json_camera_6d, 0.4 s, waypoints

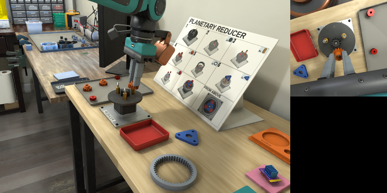R -33 -49 748, -17 92 36, -49 -40 78, 19. Camera 394, 5 -90 -43
{"arm": {"position": [-0.033, -0.049, 0.748], "rotation": [-0.855, 0.042, -0.517, -0.488, -0.400, 0.775], "gripper": 0.019}}

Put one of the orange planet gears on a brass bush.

{"arm": {"position": [-0.036, -0.046, 0.747], "rotation": [-0.866, 0.115, -0.486, -0.488, -0.400, 0.776], "gripper": 0.000}}
